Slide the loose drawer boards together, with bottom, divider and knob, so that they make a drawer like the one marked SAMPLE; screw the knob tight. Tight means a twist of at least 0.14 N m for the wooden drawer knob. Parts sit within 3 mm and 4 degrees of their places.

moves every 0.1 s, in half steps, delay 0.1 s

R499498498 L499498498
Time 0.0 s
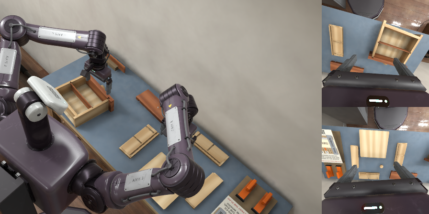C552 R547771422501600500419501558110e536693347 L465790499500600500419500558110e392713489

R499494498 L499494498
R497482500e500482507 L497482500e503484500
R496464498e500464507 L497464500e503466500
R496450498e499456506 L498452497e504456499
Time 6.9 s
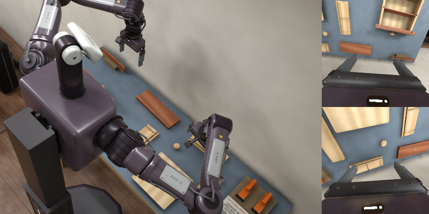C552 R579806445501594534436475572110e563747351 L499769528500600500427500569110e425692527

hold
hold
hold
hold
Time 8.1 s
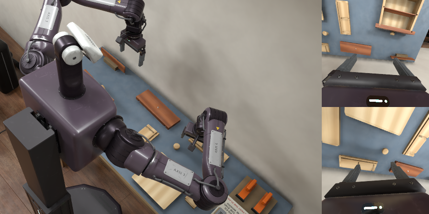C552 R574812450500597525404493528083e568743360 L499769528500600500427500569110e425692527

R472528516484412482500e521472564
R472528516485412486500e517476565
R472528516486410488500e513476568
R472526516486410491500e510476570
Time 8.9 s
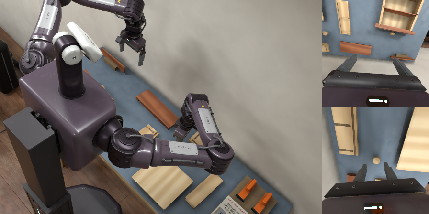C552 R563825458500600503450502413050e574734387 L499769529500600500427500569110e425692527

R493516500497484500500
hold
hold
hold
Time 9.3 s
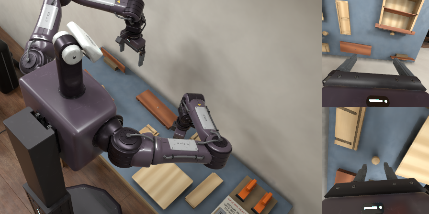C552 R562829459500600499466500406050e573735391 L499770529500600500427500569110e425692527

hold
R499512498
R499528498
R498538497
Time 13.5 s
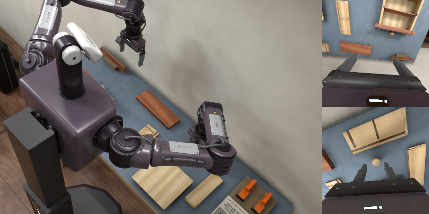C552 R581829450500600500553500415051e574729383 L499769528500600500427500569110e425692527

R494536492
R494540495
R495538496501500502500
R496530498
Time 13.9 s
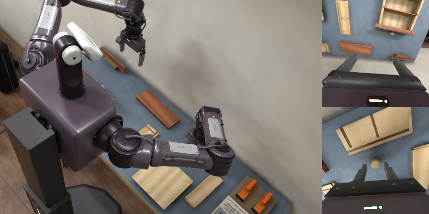C552 R580836448500600499553499415051e574733384 L499769528500600500427500569110e425693527

R499520498
R499512498
hold
hold
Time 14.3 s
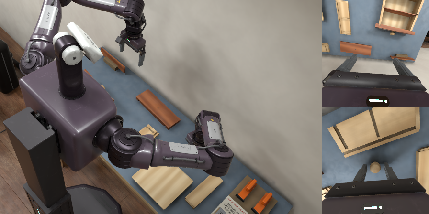C552 R580842448499600500553500415051e573735385 L499770528500600500427500569110e425693527

R497496500502500499460
R497498500500500500460
R499498498500500500460
hold
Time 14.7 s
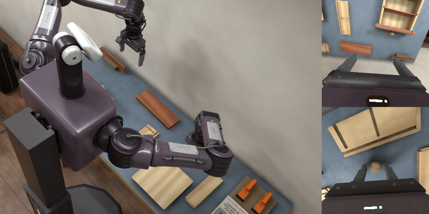C552 R580842448499600500553500415051e573735384 L499769528500600500427500569110e425693527

hold
R497498500499500498460
hold
hold
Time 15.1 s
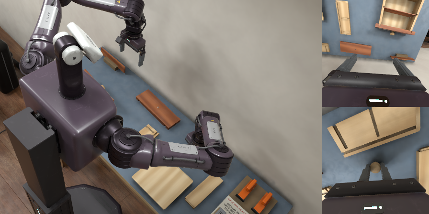C552 R580842448500600500553500415029e573735384 L499769528500600500427500569110e425693527

hold
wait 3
R497486500
R497472502500496500500
R489462516500480500500
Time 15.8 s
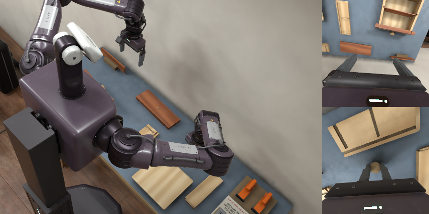C552 R580841448500600500553500415029e574735384 L499770528500600500427500569110e425693527

R478460534500460500500e501478534
R466468558500438500500e499478561
R458478574500420500500
R453484581500412500500
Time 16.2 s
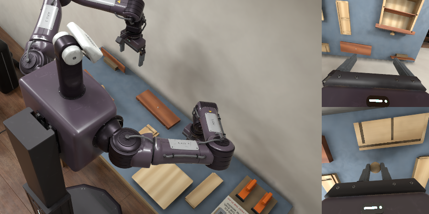C552 R576833456500600500576500435029e574730390 L499769528500600500427500569110e425692527

R453484581500410500500
R453484581502410499500
R453484581502410499500
R453484581500408500500
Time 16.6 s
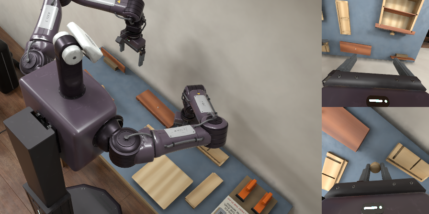C552 R566830474500600500600500498029e570727408 L499770529500600500427500569110e425692527

R455484579500410500500e456478588
R455486579502410499500
R454484582503408500500
R453484581500408500500
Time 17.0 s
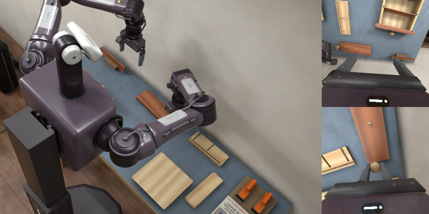C552 R556827493500600500578500563029e560723427 L499769529500600500427500569110e425692527

R456486578500412500500
R462492566500424500500
R471500552502440499500
R482508529503464500500
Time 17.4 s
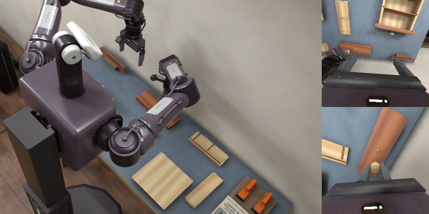C552 R547825510500600499524501597029e545721442 L499770529500600500427500569110e425692527

R492514509501484502500
R499510498
R501506494
hold
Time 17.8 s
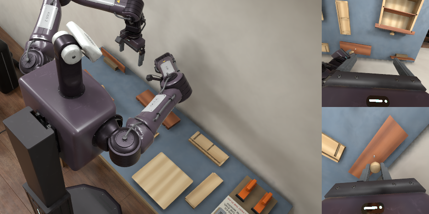C552 R544827515499600500506500600029e540723446 L499770529500600500427500569110e425692527

R499500496
hold
R499500496
hold
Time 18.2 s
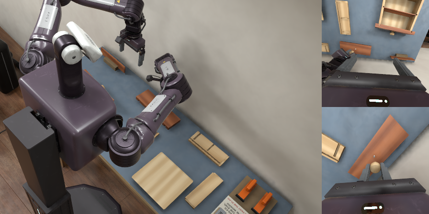C552 R544828514500600500506500600029e540723446 L499770529500600500427500569110e425692527

hold
hold
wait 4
R502498493
hold
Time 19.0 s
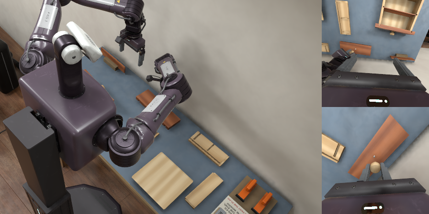C552 R544828514500600500506500600029e540723446 L499770529500600500427500569110e425692527

hold
hold
R496504495
R491510494
R485518494
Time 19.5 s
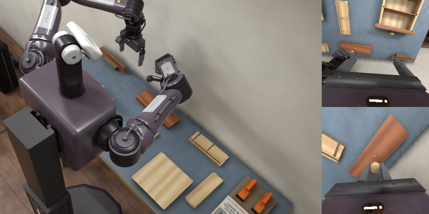C552 R544828514499600500506500600029e541723446 L499770529500600500427500569110e425692527

R481524494
R484522495
R490516497
R498512497
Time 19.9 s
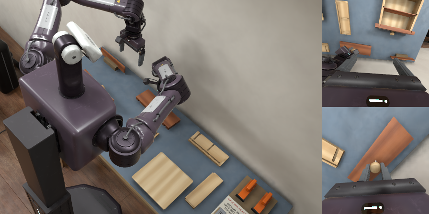C552 R541833514500600500506500600029e539726447 L499770529500600500427500569110e425692527

R499510496
R499504496
R499506496
hold
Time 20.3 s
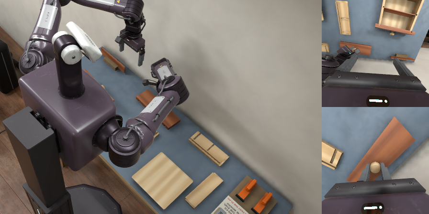C552 R540835514500600500506500600029e539728447 L499769529500600500427500569110e425692527

hold
R499504496
R499502496
hold
R496500495
R498500494
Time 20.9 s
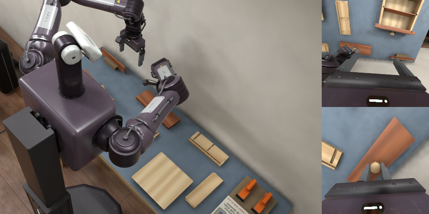C552 R540835514500600500506500600029e539728447 L499770529500600500427500569110e425692527

R500502493
R502500493
R504500495
hold
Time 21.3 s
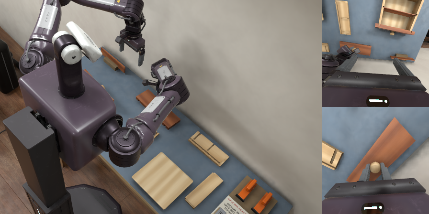C552 R540835514499600500506500600029e539727447 L499770529500600500427500568110e425692527

R503500498
hold
R500500497
R496498495
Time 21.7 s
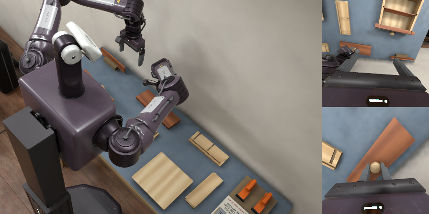C552 R541835514499600500506500600029e539728447 L499770529500600500427500569110e425692527

hold
R499498496
R501502494
hold
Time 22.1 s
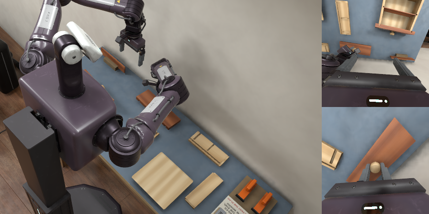C552 R540835514500600500506500600029e539728447 L499770529500600500427500569110e425692527

hold
hold
R500496497
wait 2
R502496489
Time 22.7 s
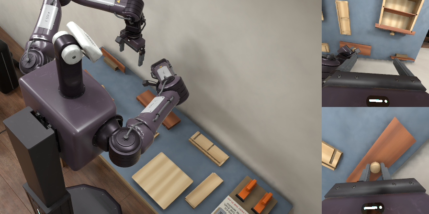C552 R540836514500600500506500600029e539728447 L499770529500600500427500569110e425692527

R504498479
R507498467
R510498457
R509498458
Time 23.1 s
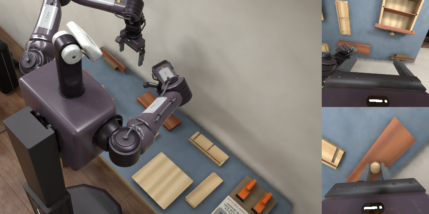C552 R541836510500600500506500600029e542727445 L499770529500600500427500569110e425692527

R506500468
R503500480
R501500492500504500500
R499500496500528500500
